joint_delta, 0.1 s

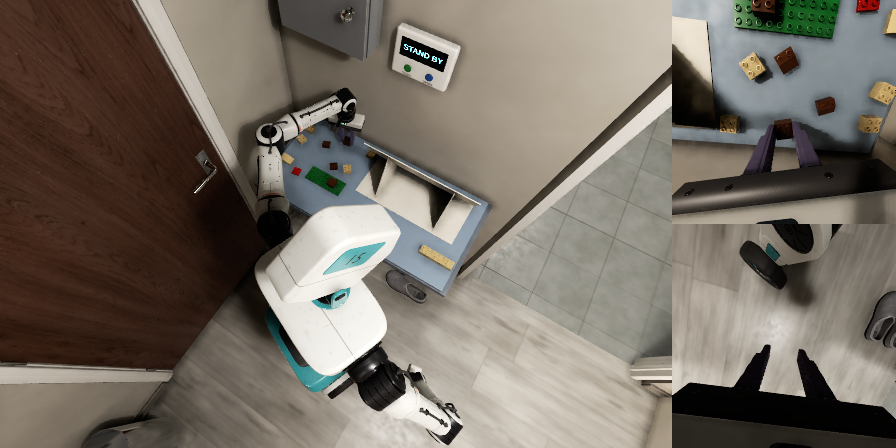R joints 24 42 -107 65 -146 23 -50, 190 -340 440, 0 0 -100, 87 50 0, 50. L joints 87 66 -92 67 87 -81 38, 517 542 919, 9 6 -99, -59 81 0, 31. Torso joints 381. Base. Camera -14 -182 2128, 21 34 -92, 82 -57 -2

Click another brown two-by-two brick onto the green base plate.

L509528508541501487447490 B500500500
